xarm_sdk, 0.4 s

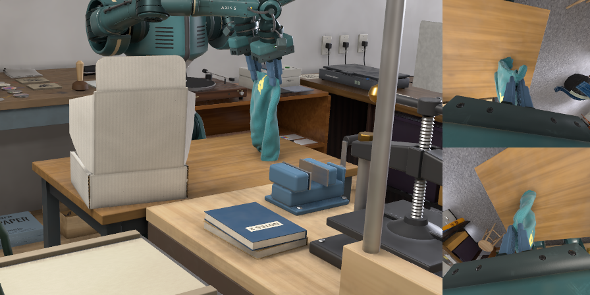R 478 93 224, -8 25 -97, -12 -96 -24, 8. L 376 104 223, 13 22 -97, 13 96 24, 6. Base. Camera 1969 -1110 561, -79 55 -27, 56 83 4
right.set_servo_cartesian([478.1, 92.5, 223.9, -166.1, 6.2, -5.6])
right.set_gripper_position(62)
left.set_servo_cartesian([376.1, 103.5, 223.0, 166.2, 5.6, 171.2])
left.set_gripper_position(49)
base.move(0.0, 0.0, 0.0)

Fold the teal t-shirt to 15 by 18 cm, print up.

right.set_servo_cartesian([473.9, 51.0, 180.1, -165.6, 6.2, -5.5])
right.set_gripper_position(55)
left.set_servo_cartesian([370.6, 62.3, 179.2, 166.2, 5.6, 171.2])
left.set_gripper_position(42)
base.move(0.0, -0.2, 0.0)
